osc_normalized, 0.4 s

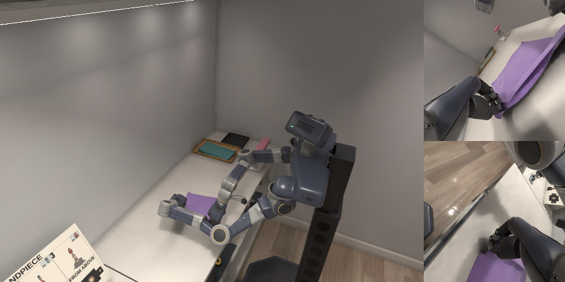R 387 179 45, 20 -29 -93, 6 96 -29, 0, tips 15 42 125, 24 48 125, 6 49 126, -11 43 56, -22 42 51. L 612 181 42, 24 -33 -91, 8 95 -32, 0, tips 16 -39 125, 24 -51 126, 6 -49 126, -10 -43 56, -22 -42 51. Base. Camera -29 1184 1179, 36 -78 -51, -90 -43 2

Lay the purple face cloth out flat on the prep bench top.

[-0.002, 0.240, -0.099, -0.019, 0.005, 0.002, 1.00, 0.000, 0.000, 0.000, 0.000, 0.000, 0.000, 0.000, 0.000, 0.000, 0.000, 0.000, 0.000, 0.000, 0.000, 0.000, -0.001, 0.230, -0.077, -0.017, -0.006, 0.004, 1.00, 0.000, 0.000, 0.000, 0.000, 0.000, 0.000, 0.000, 0.000, 0.000, 0.000, 0.000, 0.000, 0.000, 0.000, 0.000, 0.000, 0.000, 0.000]
